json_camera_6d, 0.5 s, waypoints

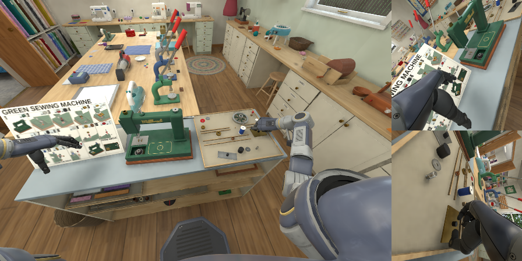R 384 -1 795, 9 21 97, -98 -15 12, 14, tips 17 27 106, 17 68 108, 6 43 75, -10 40 66, -21 39 59. L -508 103 500, 0 64 77, -45 68 -58, 96, tips 15 12 123, 21 -106 124, 4 -106 125, -13 -107 122, -28 -104 102. Base. Head -11 50. Camera 624, 0 -64 -76
{"right": {"position": [0.384, -0.001, 0.795], "rotation": [-0.169, 0.967, -0.189, -0.981, -0.147, 0.125], "gripper": 0.014, "thumb": [0.017, 0.027, 0.106], "index": [0.017, 0.068, 0.108], "middle": [0.006, 0.043, 0.075], "ring": [-0.010, 0.040, 0.066], "little": [-0.021, 0.039, 0.059]}, "left": {"position": [-0.508, 0.103, 0.500], "rotation": [0.894, 0.343, -0.287, -0.447, 0.685, -0.576], "gripper": 0.096, "thumb": [0.015, 0.012, 0.123], "index": [0.021, -0.106, 0.124], "middle": [0.004, -0.106, 0.125], "ring": [-0.013, -0.107, 0.122], "little": [-0.028, -0.104, 0.102]}, "base": [0.000, 0.000, 0.000], "head": [-0.200, 0.869]}

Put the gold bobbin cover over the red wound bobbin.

{"right": {"position": [0.382, 0.003, 0.798], "rotation": [-0.169, 0.967, -0.190, -0.981, -0.147, 0.125], "gripper": 0.014, "thumb": [0.017, 0.027, 0.106], "index": [0.017, 0.067, 0.108], "middle": [0.007, 0.043, 0.074], "ring": [-0.010, 0.040, 0.066], "little": [-0.021, 0.040, 0.060]}, "left": {"position": [-0.509, 0.104, 0.500], "rotation": [0.894, 0.343, -0.287, -0.447, 0.685, -0.576], "gripper": 0.096, "thumb": [0.015, 0.012, 0.123], "index": [0.021, -0.106, 0.124], "middle": [0.004, -0.106, 0.125], "ring": [-0.013, -0.107, 0.122], "little": [-0.028, -0.104, 0.102]}, "base": [0.000, 0.000, 0.000], "head": [-0.199, 0.869]}
